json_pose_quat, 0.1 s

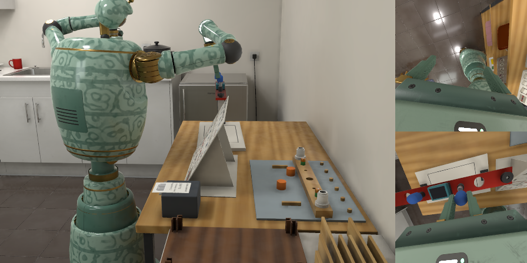R 489 -276 321, 11 -15 -98, -84 -54 -1, 27. L 394 295 369, 0 0 -100, 0 -100 0, 110. Base. Camera -1115 -1269 609, 79 55 -28, 56 -82 -2
{"right": {"position": [0.489, -0.276, 0.321], "rotation": [0.039, 0.872, -0.479, 0.086], "gripper": 0.027}, "left": {"position": [0.394, 0.295, 0.369], "rotation": [0.002, 1.000, 0.000, 0.000], "gripper": 0.110}, "base": [0.000, 0.000, 0.000]}

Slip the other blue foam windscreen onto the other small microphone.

{"right": {"position": [0.498, -0.287, 0.316], "rotation": [0.025, 0.872, -0.481, 0.085], "gripper": 0.001}}
